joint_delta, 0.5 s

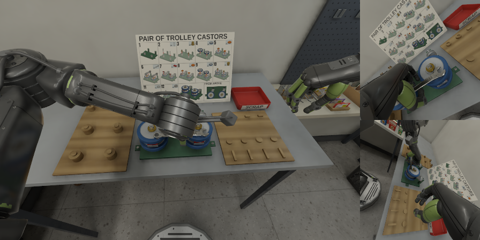R joints 96 79 -73 103 122 -84 -40, 395 -323 214, 0 0 -100, 34 94 0, 15, tips 15 32 124, 24 61 126, 6 62 126, -10 40 66, -22 39 60. L joints 99 16 -96 123 61 -96 110, 389 -9 99, 0 0 -100, -100 -5 0, 12, tips 17 -28 106, 17 -66 108, 6 -44 74, -10 -41 65, -21 -39 59. Torso joints 384. Base. Head 0 48. Camera 101 -3 493, 67 0 -75, 0 -100 0

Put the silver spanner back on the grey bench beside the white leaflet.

R500500500500500500500501t500500500m500501500r500500499l500500500 L500500500500500500500492t501495500i501507500m500500499r500501500l500500500 B500500500 E501499
